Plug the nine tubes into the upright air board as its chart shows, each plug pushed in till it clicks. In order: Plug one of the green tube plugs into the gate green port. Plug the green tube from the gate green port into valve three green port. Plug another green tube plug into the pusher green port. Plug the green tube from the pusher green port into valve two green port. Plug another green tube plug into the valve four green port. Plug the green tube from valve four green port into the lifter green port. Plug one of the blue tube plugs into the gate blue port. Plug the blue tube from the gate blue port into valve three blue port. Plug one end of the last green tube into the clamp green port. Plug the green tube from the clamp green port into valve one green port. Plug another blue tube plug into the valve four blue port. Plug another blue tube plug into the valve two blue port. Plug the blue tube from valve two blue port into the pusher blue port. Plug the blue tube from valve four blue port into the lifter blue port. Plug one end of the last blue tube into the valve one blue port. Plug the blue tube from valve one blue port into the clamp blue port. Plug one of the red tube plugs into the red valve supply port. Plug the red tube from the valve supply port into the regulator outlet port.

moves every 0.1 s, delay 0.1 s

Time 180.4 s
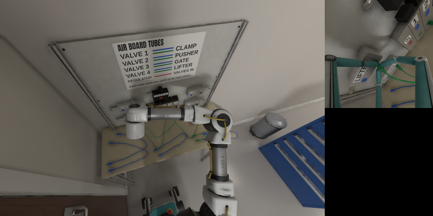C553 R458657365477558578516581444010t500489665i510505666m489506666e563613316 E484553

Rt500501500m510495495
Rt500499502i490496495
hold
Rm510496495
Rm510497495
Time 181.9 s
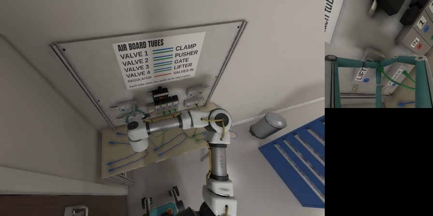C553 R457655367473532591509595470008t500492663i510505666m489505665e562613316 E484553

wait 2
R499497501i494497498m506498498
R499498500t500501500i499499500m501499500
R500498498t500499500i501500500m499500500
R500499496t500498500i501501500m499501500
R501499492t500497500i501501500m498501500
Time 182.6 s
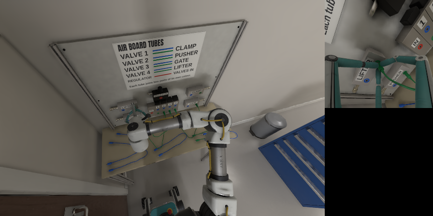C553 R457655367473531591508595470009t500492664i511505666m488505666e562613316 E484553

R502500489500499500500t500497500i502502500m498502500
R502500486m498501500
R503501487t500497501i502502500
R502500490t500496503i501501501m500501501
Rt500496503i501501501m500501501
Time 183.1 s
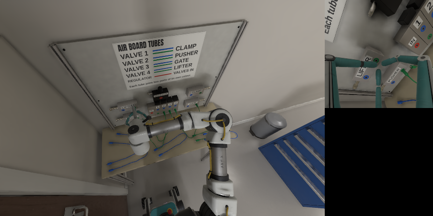C553 R458656363472531591508595470016t500488664i514507666m486507666e563613316 E484553

Rt500497502
R499499498t500498501
Rm500501501
hold
hold
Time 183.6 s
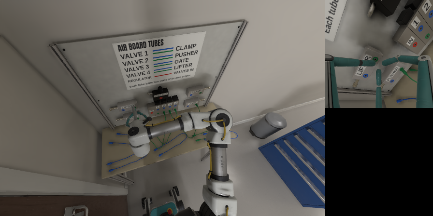C553 R459656362472531591508595470020t500483667i514508667m485508667e563612316 E484553

hold
R499499498
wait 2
R501499491t500499501i501501501m499500500
R503498484e502494497
R505494475497500499500t500499500i501501500
R507490470493500497500
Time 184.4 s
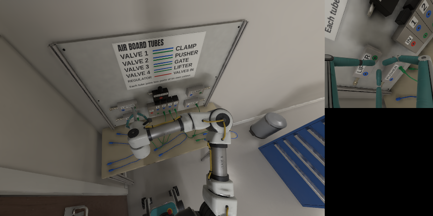C553 R459656359472531591508595470022t500483668i515509668m485509668e563612315 E484553

R509484465488500496500
R511480462484500494500
R511475459481500494500
R510475459480499494500
R507481470485499495500
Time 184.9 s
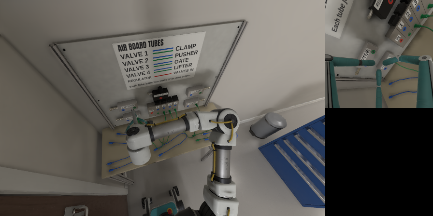C553 R464650345475549583514587453023t500482667i515509667m485509668e565606312 E484553

R504489483e505495496
Re502498498
hold
hold
hold
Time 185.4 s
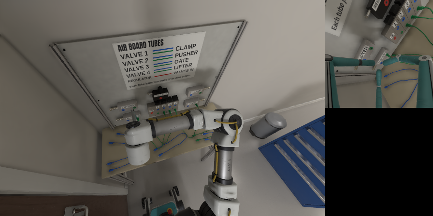C553 R465647339476558578518581444023t500482667i515509667m485509668e566603310 E484553

R504505499495495498500
R509511500490490496500
R514517502486486494500
R516519503485484494500
R516519503485484493500
R515519503485484492500
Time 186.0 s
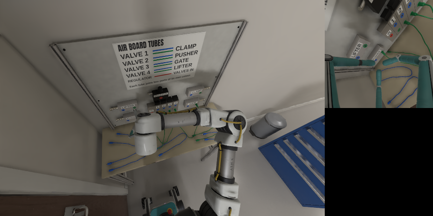C553 R469653338471569566530572438023t500482667i515509667m484509668e575610313 E484553

R514520503486484491500
R514520502486483490500
R513520502487483489500
R513520502487484489500
R513520502488484488500
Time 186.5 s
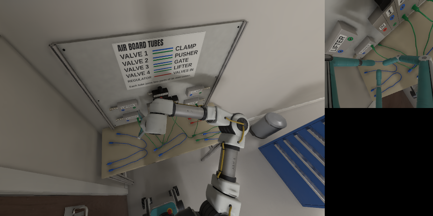C553 R475663338468584543553553434023t500482667i515509667m484509668e583620315 E484553

R513521502488484488500e501513505
R512521502489484487500e497511505
R512521502490484487500
R511520502491484486500
R512521502491484486500
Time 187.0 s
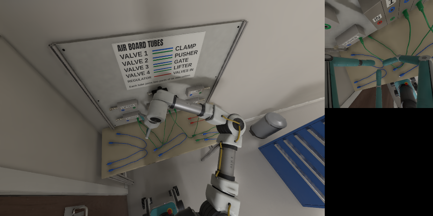C553 R481672338477595522575532442023t500482667i515509667m484509668e583625317 E484553

R511521501492484485500
R510522501493485486500
R508525502494487487500
R506529503496490490500
R503533505498493493500
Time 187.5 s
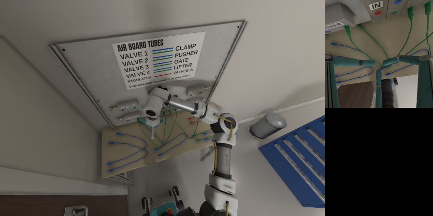C553 R487682339493599507590509458023t500482667i515509667m484509668e577629320 E484553

R501537506
R499539507
R497538506
R498527504
hold
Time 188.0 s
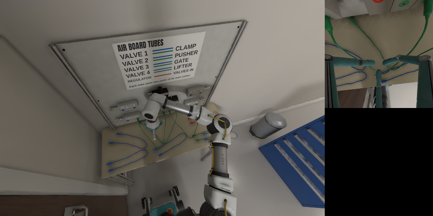C553 R488697341499600505593503464023t500482667i515509667m484509668e575636322 E484553

R499504500
hold
hold
hold
R499510501
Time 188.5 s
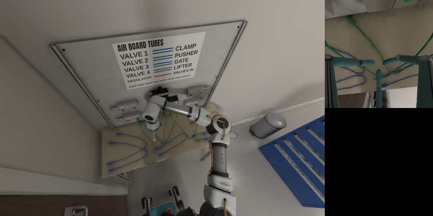C553 R487701342499600505593503464023t500482667i515509667m484509668e575638323 E484553

R499522504
R500531506
R500533506
R500530505500500500500e501514502
R499526503e502510501
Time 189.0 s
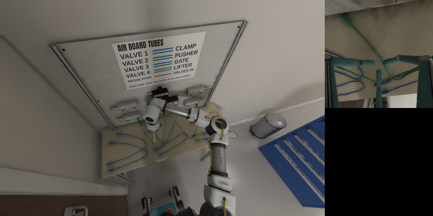C554 R487710344499600505593503464023t500482667i515509667m484509668e575642323 E484553

R499520502e501509501
R499515500
R500513499
R500511499
hold
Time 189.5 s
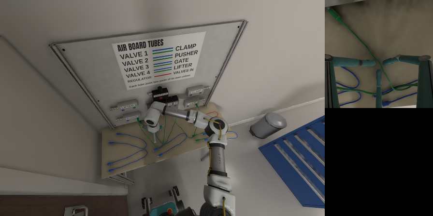C553 R487719345499600505593503464023t500482667i515509667m484509668e575645324 E484553

hold
hold
hold
Rt500503500i498499500m503499500
R499499499t500505500i496497500m505497500
hold
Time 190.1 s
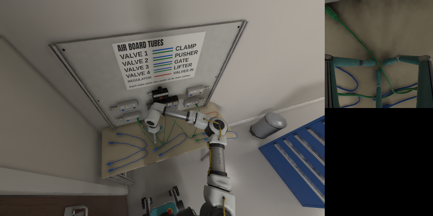C553 R487721345499600505593503464020t500484667i515509667m486508668e576646324 E484553

Rt500505500i496498500m504497500
Rt500505500i496498500m504497500
Rt500505500i496498500m505498500
Rt500505500i496498500m505498500
Rt500505500i496497500m505498500
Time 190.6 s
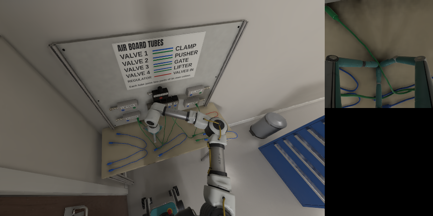C553 R487721345499600505593503464006t500491668i509505668m493504668e575646324 E484553

Rt500505500i495497500m505497500
Rt500506499i499499499m505497499
Rt500501499m506497499
Rt500504497i496497497m504497497
Rt500506496i492495496m506496495
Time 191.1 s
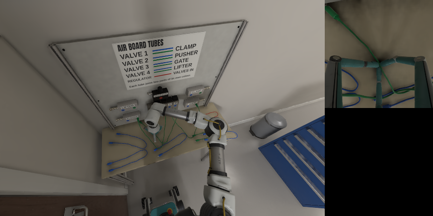C553 R487721345499600505593503464002t500494669i509505669m496503669e575646324 E484553

Rt500507495i491495495m507496494
Rt500507496m507496495
hold
hold
hold
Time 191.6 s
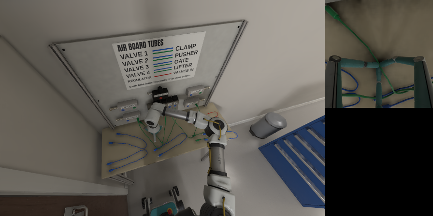C553 R487721345499600505593503464000t500495668i508505668m496503668e575646324 E484553

hold
hold
R500493498
R500486498
R501479498
R501475498
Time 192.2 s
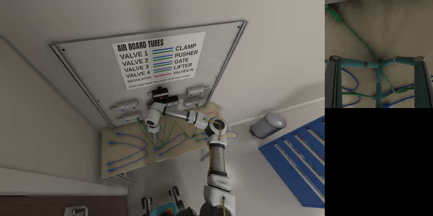C554 R488719345499600505593503464000t500495668i508505668m496503668e576646324 E484553

R502472498
R503471497
R506472494
R510475491
R516481488
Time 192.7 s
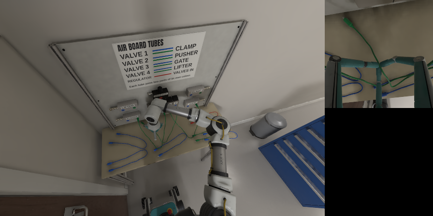C553 R489709344499600505593503464000t500495668i508505668m496503668e577641323 E484553

R520486486
R522490485
R521493485
R520496486
R519500487
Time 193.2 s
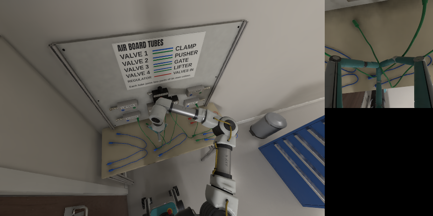C553 R497703340499600505593503464000t500495668i508505668m496503668e585639321 E484553

R518502487
R517503488e518502493
R511502492e512500495
R506500495
hold
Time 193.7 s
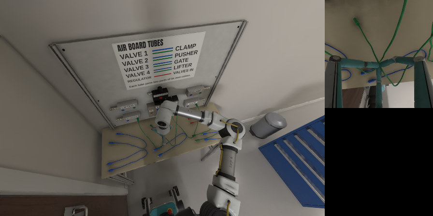C553 R504704335499600505593503464000t500495668i508505668m496503668e592640318 E484553

hold
hold
hold
R499499499
hold
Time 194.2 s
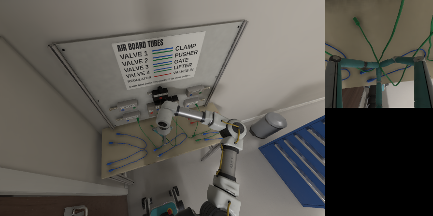C553 R504704335499600505593503464000t500495668i508505668m496503668e593639318 E484553

hold
hold
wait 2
R499501496500496500500
R499503493500492500500
R498504490500489500500
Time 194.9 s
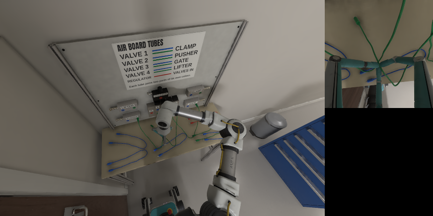C553 R504704334499600505594503466000t500495668i508505668m496503668e593639318 E484553

R498504489500489500500
R498502492500492500500
R499501495
hold
hold
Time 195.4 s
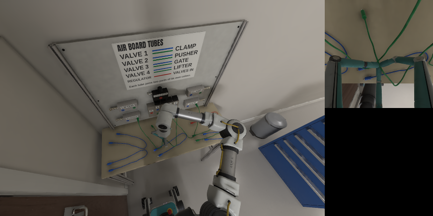C553 R504706332498600505597503477000t500495668i508505668m496502668e593641318 E484553

hold
hold
hold
hold
hold
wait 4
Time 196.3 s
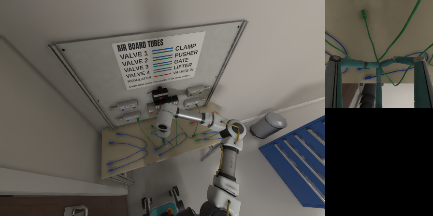C553 R504706331498600504597503477000t500495668i508505668m496502668e593641318 E484553

hold
hold
hold
hold
R498501495
R497504492
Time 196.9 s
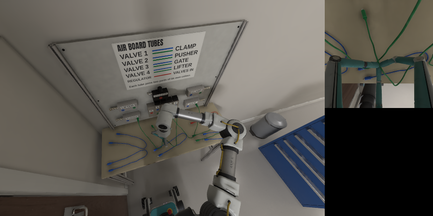C553 R504706332498600505597503477000t500495668i508505668m496502668e593641318 E484553

R496506490
R496507489
R495507489
R495506489
R496504492
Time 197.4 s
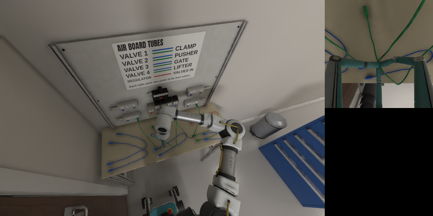C553 R503709328498600505597503477000t500495668i508505668m496502668e592642318 E484553

hold
R499500497
hold
hold
Rt500504497i494496496m505497496
Rt500497499i499499498m498501498
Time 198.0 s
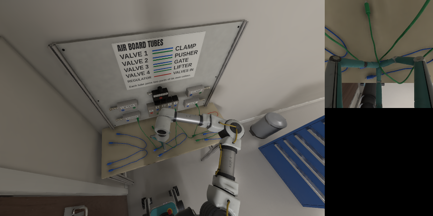C553 R502710327498600505597503477000t500495668i508505668m496502668e592642318 E484553

Rt500490499i506503499m491505499
Rt500488500i508504500m489507500
Rt500488501i508505501m490506501
Rt500495501i504502501m496503501
Rt500499500i501501500
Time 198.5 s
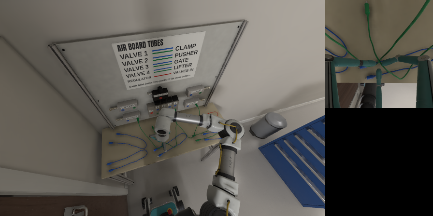C553 R502710327498600504597503477022t500483667i515508667m485509667e592642318 E484553

Rt500501500
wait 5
R500498499
hold
hold
R499495498
R499490498
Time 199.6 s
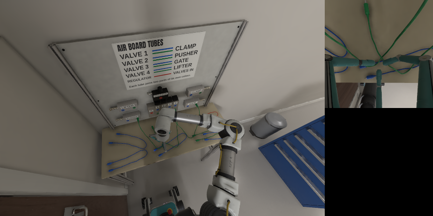C553 R502710327498600504597503477024t500482667i516509667m484509668e592642318 E484553

R499485498
R499483499
R499482499
R499482499
R499485499
